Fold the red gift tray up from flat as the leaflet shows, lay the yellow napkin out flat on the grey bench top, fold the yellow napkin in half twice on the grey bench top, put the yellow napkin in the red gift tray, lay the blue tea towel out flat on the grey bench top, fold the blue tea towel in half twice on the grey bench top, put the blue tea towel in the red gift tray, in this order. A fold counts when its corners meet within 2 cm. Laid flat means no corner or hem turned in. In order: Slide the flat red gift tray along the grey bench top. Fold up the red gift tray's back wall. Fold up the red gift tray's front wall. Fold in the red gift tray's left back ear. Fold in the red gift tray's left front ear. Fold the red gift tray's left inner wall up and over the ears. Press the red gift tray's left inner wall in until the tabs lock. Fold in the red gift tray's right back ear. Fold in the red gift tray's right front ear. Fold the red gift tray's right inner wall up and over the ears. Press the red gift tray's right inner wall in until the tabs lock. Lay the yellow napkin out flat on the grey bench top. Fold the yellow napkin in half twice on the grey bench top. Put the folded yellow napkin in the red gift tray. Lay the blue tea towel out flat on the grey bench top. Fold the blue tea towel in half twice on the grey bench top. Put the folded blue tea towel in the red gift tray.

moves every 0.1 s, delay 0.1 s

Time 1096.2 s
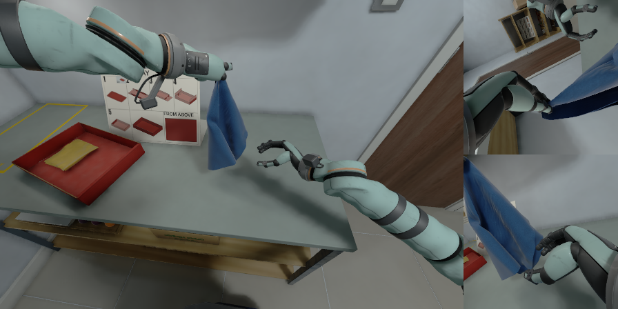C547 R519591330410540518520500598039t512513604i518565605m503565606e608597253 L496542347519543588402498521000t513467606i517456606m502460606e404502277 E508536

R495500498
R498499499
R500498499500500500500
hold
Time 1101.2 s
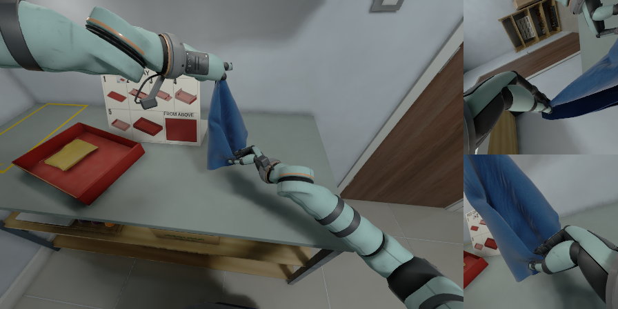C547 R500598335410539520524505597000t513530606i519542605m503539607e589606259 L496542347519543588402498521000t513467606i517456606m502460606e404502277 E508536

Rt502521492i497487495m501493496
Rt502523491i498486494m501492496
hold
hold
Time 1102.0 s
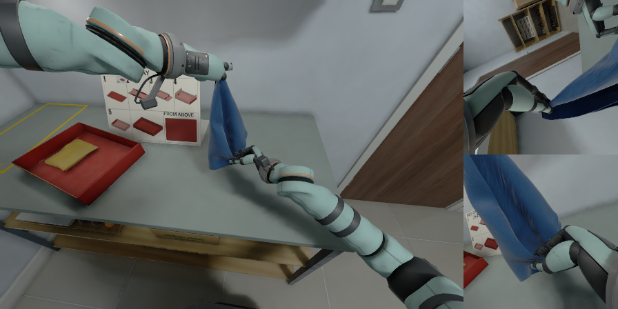C547 R500598335410539520524505597000t511531605i517542605m503539606e589606259 L496542347519543588402498521000t513467606i517456606m502460606e404502277 E508536

hold
hold
hold
hold
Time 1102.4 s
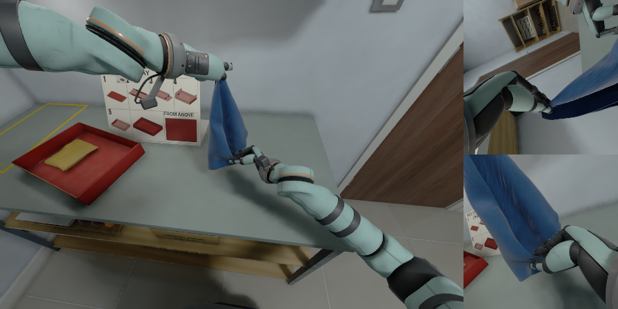C547 R500598335410539520524505597000t511531605i518541605m503539606e589606259 L496542347519543588402498521000t513467606i517456606m502460606e404502277 E508536

hold
hold
hold
hold
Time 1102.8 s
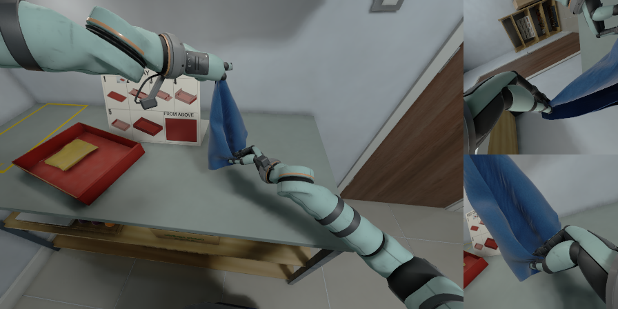C547 R500598335410539520524505597000t511531605i518541605m503539606e589606259 L496542346519543588402498521000t513467606i517456606m502460606e404502277 E508536

hold
R503498498500500498500e505497503 L500498498499499499500
R506498497500501497500 L500498498498497497500
R507498497500500496500 L500499497497495497500
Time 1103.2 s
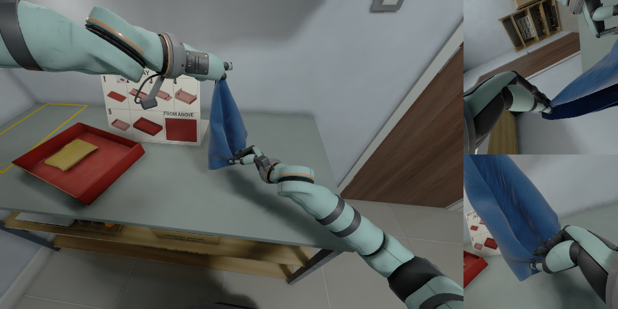C547 R501598335411540520524504597000t511531605i518541605m503539606e590606259 L496542346518543588402499521000t513467606i517456606m502460606e404502277 E508536

R508498496501500495500 L500500497497495497500
R509498496501500494500 L500500497497495496500
R509498497500500494500 L499500496496494495500
R510498496500500494500 L499500496496493495500
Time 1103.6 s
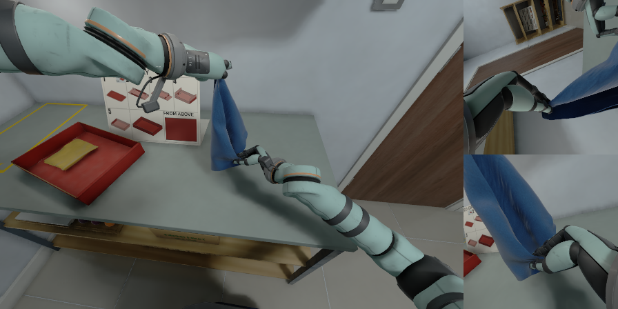C547 R505598333414547521525502597000t511531605i518541605m503539606e594603259 L495542345514547587401506512000t513467606i517456606m502460606e402505279 E508536

R511497495500500494500 L500500497496493495500
R513497495500500494500 L500501497495493495500
R514497495501500493500 L500502496495493495500
R514496496501500492500e513488502 L500502496495492495500
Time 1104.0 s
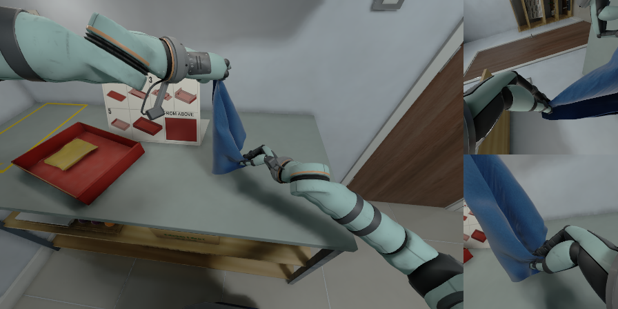C547 R510598332419555521525499597000t511531605i518541605m503539606e598600259 L495543344508553584401514500000t513467606i517456606m502460606e401507280 E508536

R514496496500500492500 L499501497495492495500
R516496495500500493500 L499503497495492494500
R517496495500500492500 L499503497495491494500
R517494495500500492500 L499503496494491494500
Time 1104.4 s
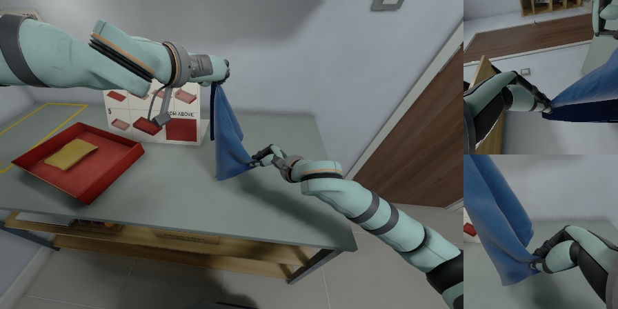C547 R516597330425563522525496597000t511531605i518541605m503539606e603596259 L495545343503558581403521488000t513467606i517456606m502460606e402508281 E508536

R518492495501500492500 L500504496494491494500
R518491496501500491500 L499504496494491494500
R518491496500500491500 L499504497494491494500
R518491496500501491500 L499505497494491493500
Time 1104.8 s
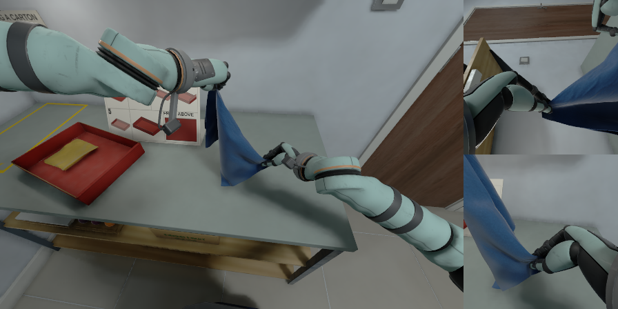C547 R525595328435573523524492597000t511531605i518541605m503539606e610589259 L494548342497567575409529471000t513467606i517456606m502460606e403509283 E508536

R517490496500501491500 L499505496494490493500
R517488497500500491500 L499506496494490494500
R517487497500500491500 L499506496494490494500
R516487497500500491500 L498505496494491493500e506498503
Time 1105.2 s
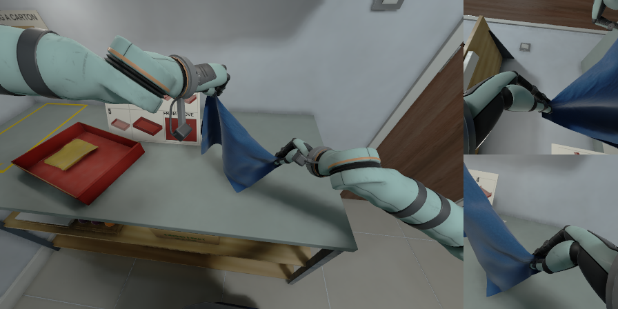C547 R533591327446581523524488596000t511531605i518541605m503539606e615581259 L494551341494574567418534455000t513467606i517456606m502460606e405510285 E508536

R514486498500500491500 L498505496494491493500
R513485498500500491500 L498506496494490494500
R512486498501500491500 L498508497494490494500
R511486499501500491500 L498507497494491494500
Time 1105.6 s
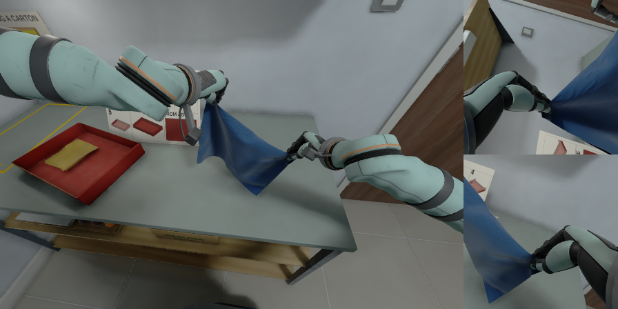C547 R540586327458587523522485596000t511531605i518541605m503538606e618574260 L493555340492581559429537440000t513467606i517456606m502460606e407509286 E508536

R509485499500500491500 L498507496494491494500
R508485499500500491500 L498507496494491493500
R506486499500501492500 L498506497494491493500
R505487499500501492500 L497506498494491494500
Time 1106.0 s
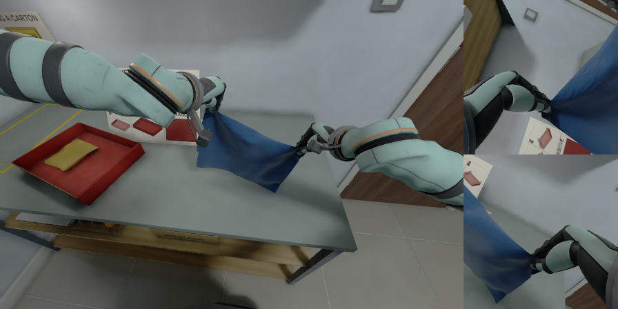C547 R545581327470592524520481596000t511531605i518541605m503538606e618566262 L492559339493586550442537427000t513467606i517456606m502460606e409510288 E508536

R504488499501500492500 L497507498494491494500
R503489499501500492500 L498508497494491494500
R502489499500500492500 L498507496495492495500
R501490499500500492500 L498507496495492495500
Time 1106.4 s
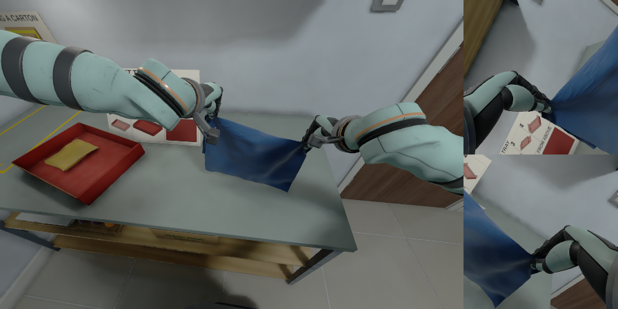C547 R547577327480595525518479596000t511531605i518541605m503538606e618562264 L491562338495591542455535418000t513467606i517456606m502460606e410510289 E508536

R500492499500500493500 L498507497495492495500
R500493499500500493500 L498506497495493495500
R499493499501500493500 L499506497496493495500
R499494499501500494500 L499505497496494495500
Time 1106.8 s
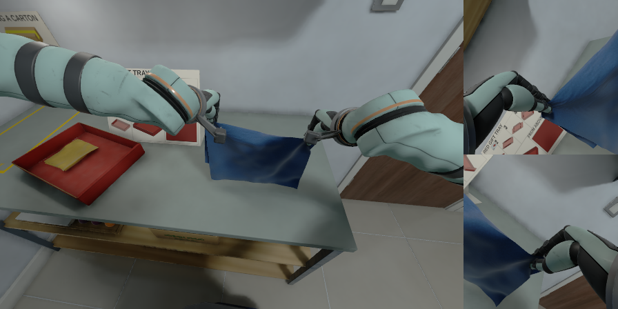C547 R548574327492597525515477596000t511531606i518541605m503538606e615557267 L491566337498594533469531410000t513467606i517456606m502460606e412511290 E508536

R499495499500500495500 L498505498496494496500
R499495499500500495500 L498505498496494496500
R499495499500501495500 L499504497496494496500e504499501
R499495498500501495500 L499503498497495497500
